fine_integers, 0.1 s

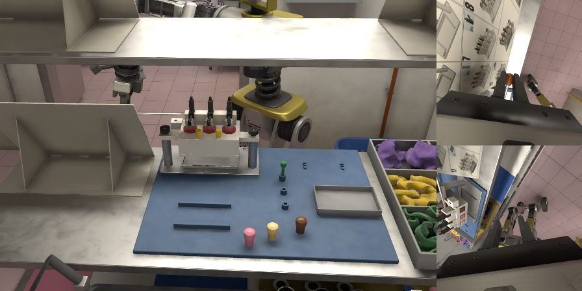R 364 -242 1055, -2 47 -88, -13 -88 -46, 36. L 534 -100 1042, 11 -14 -98, -78 -62 0, 14. Base. Camera 1169 859 1637, -62 -57 -54, -67 74 -2
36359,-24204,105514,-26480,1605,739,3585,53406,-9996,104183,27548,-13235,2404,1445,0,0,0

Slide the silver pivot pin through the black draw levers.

36355,-24194,105522,-26484,1604,739,3585,52989,-9566,104283,27543,-13232,2396,0,-1,5,3
